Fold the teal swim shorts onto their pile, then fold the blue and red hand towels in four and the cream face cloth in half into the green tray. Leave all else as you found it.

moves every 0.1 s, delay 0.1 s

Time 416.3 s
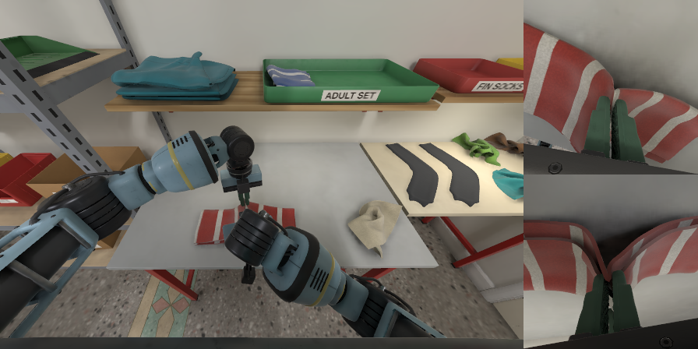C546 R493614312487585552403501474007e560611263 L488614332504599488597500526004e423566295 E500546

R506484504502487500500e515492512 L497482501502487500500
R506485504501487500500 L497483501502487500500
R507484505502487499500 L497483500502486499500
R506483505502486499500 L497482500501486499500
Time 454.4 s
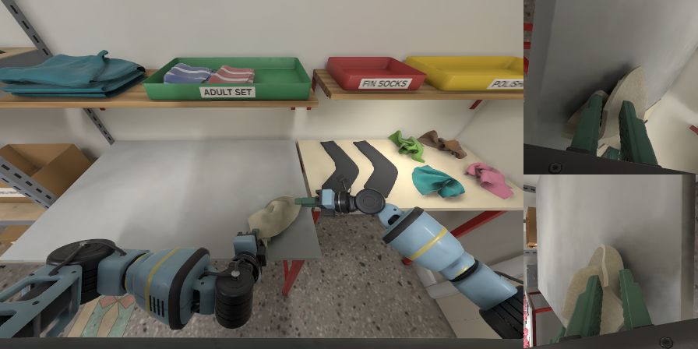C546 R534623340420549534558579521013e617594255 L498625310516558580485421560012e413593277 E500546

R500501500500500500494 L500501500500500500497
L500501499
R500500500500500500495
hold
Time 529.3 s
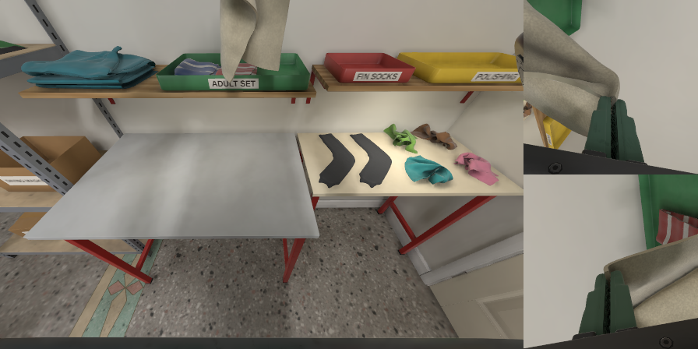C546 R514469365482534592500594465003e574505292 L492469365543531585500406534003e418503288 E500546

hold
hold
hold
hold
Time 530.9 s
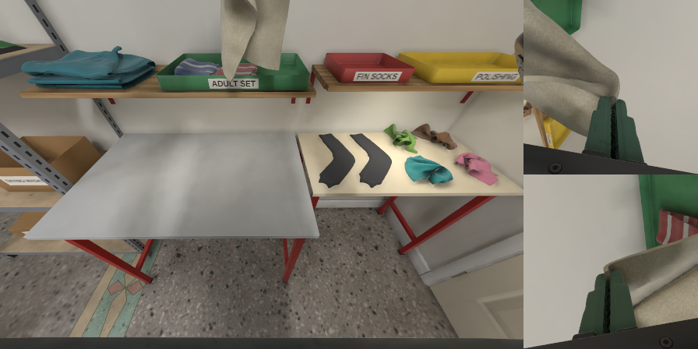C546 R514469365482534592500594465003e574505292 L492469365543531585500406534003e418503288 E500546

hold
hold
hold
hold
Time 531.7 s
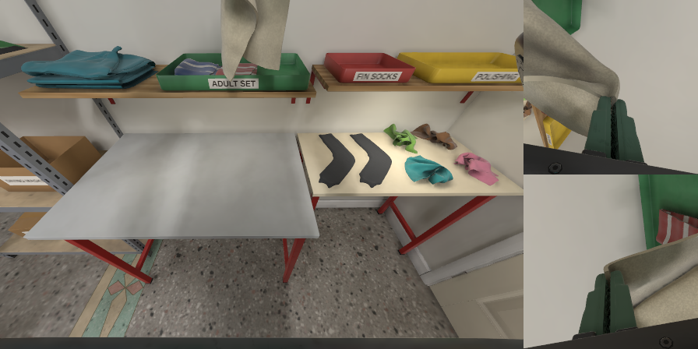C546 R514469365482534592500594465003e574505292 L492469365543531585500406534003e418503288 E500546

hold
hold
hold
hold
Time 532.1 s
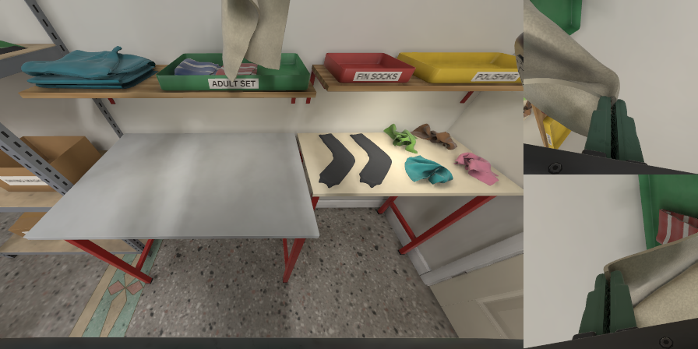C546 R514469365482534592500594465003e574505292 L492469365543531585500406534003e418503288 E500546

hold
hold
hold
hold
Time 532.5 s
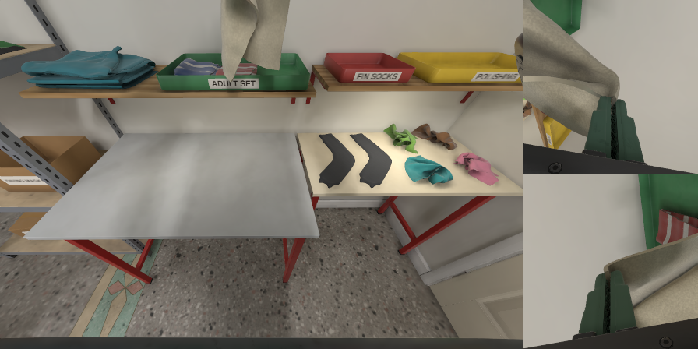C546 R514469365482534592500594465003e574505292 L492469365543531585500406534003e418503288 E500546

hold
hold
R499509496499500500500 L499509496500500500500
R499519492 L498519492499500500500
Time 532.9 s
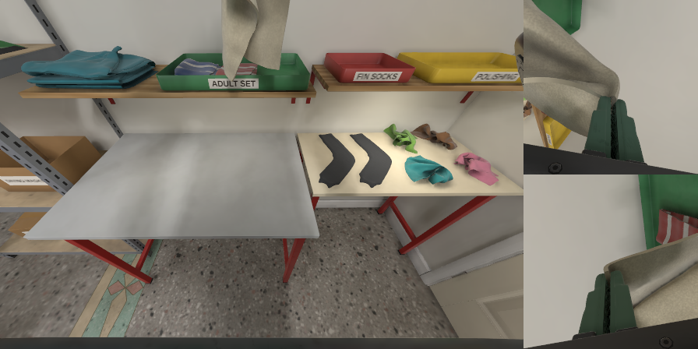C546 R514469365482534592500594465003e574505292 L492469365543531585500406534003e418503288 E500546

R498524490498500500500 L498524490498500500500
R498524489498500500500 L498525489497500500500
R498526488497500500500 L498526488
R497528487497500500500 L497527488498501500500
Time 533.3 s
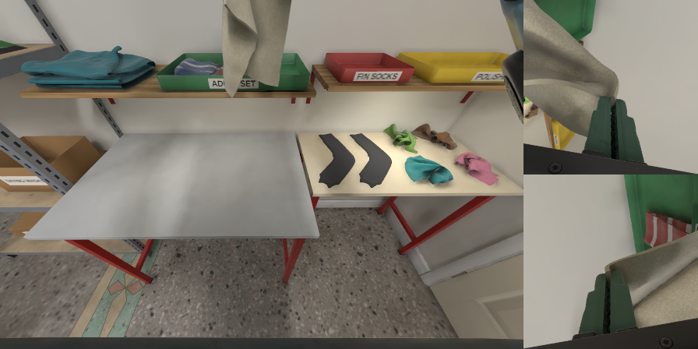C546 R514479361482536591500593463003e578510294 L492479360543533584499407537003e412508289 E500546

R497530487497500500500 L497529487497501500500
R497531486497500500500 L497531486497500500500
R497532485497500500500 L497532485497500500500e484512497
R497533484497500500500 L496533484497500500500e483513496
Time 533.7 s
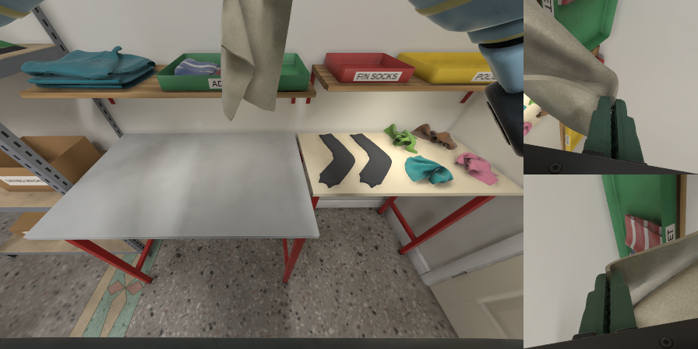C546 R512492355482540590500591459003e581517295 L490492355544536582500408540003e406515289 E500546

R496534484496500499500 L496534483496501501500e484513496
R495535483496500499500 L496535483495501501500
R496534482495500500500 L495534482495500500500
R496535481495500500500 L495535481495500500500
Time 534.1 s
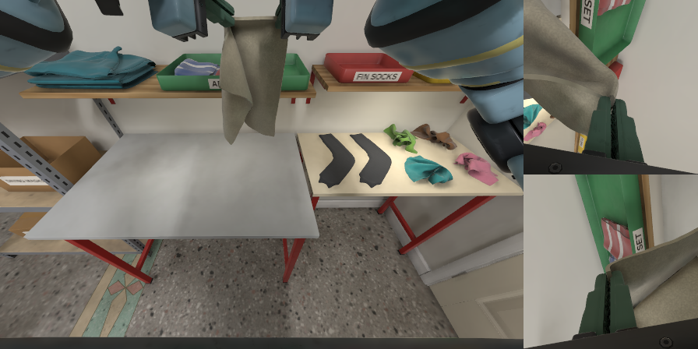C546 R511506348483544588500589455003e584525297 L489506348544541580500411545003e398521287 E500546

R495535480495500500500e501514502 L495534480495500500500
R494535480494500500500e501510501 L495535480495500500500
R494534480494500500500e505503499 L494535481495500500500
R495533481495500500500e506503499 L495533482495500500500
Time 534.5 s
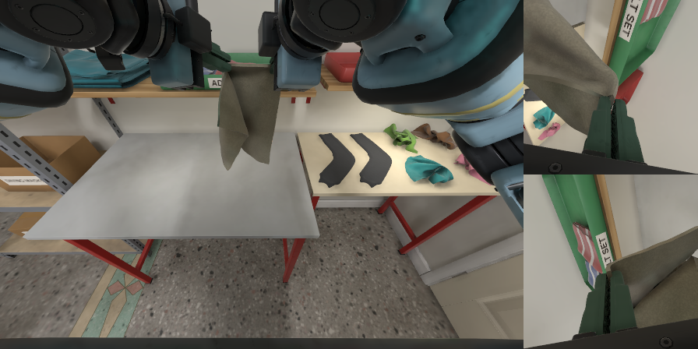C546 R508521339482551584500586449003e585531298 L486522339544546577500414551003e392527285 E500546

R496535483495500500500e504507500 L496535484495500501500
R497534485495500500500e504503499 L497535485495500501500
R497531487495500500500e503505500 L497532487495500500500
R498532488496500500500e501512501 L497532489496500500500
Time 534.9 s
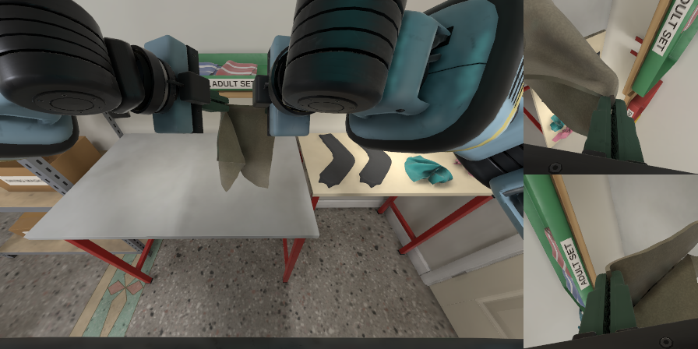C546 R507537332482556581500582443003e587533297 L484537332544551574500418557003e388534282 E500546

R498532490496500500500e500515501 L498532490496500500500
R498529491497500500500 L498529491497500500500
R498529492497500500500 L498529492497500500500
R499528493497500500500 L499529493497500500500
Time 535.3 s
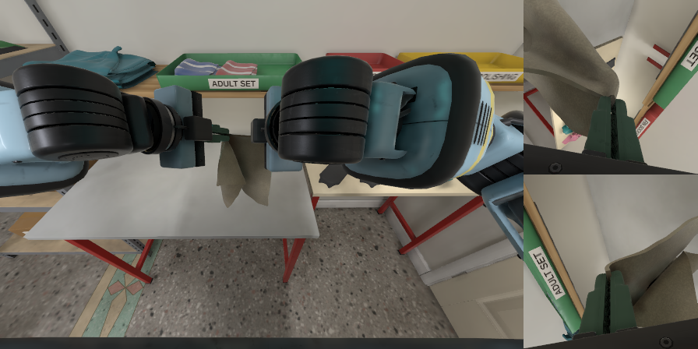C546 R506550327482560578500579439003e587538298 L483550327544555571500421561003e385540281 E500546

R499526494497500500500 L499526494497500500500
R499523495 L499522495
R499514497 L499514497498500500500e499503498
R500504499499500500500
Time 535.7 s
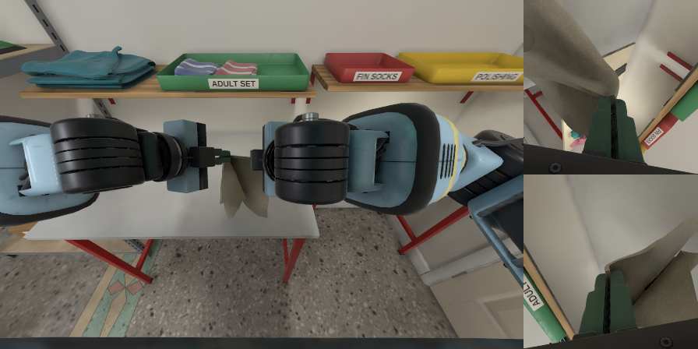C546 R505562324482563576500577436003e587545298 L483561324544557569500423564003e384546279 E500546

hold
hold
hold
hold
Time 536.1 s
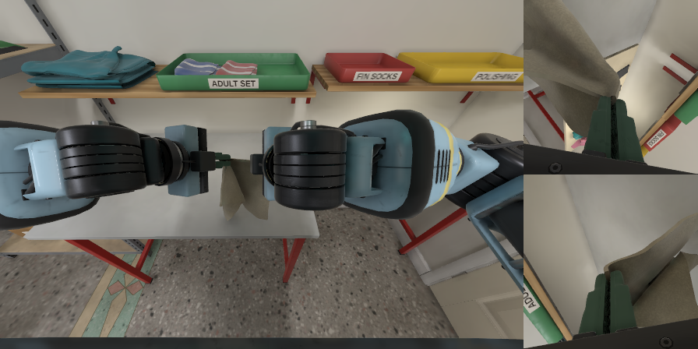C546 R505562324482563575500577436003e587546298 L483562324544558569500424564003e383546279 E500546

R500500501
hold
hold
hold
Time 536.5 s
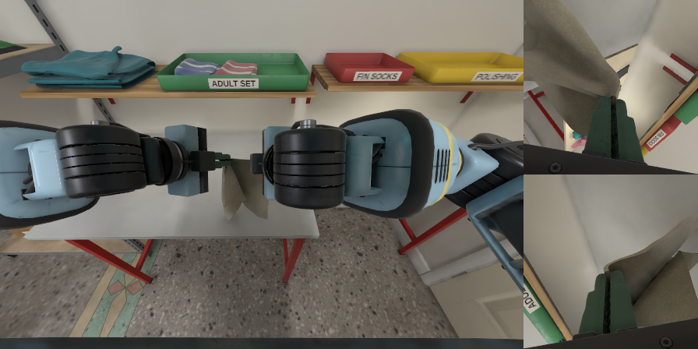C546 R505562324482563575500577436003e587545297 L483562324544558569500424564003e383546279 E500546

hold
hold
hold
hold
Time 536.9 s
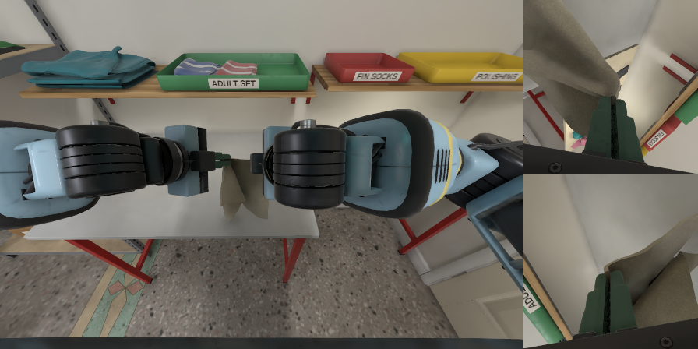C546 R505562324482563575500577436003e587545297 L483562324544558569500424564003e383546279 E500546

hold
hold
hold
hold
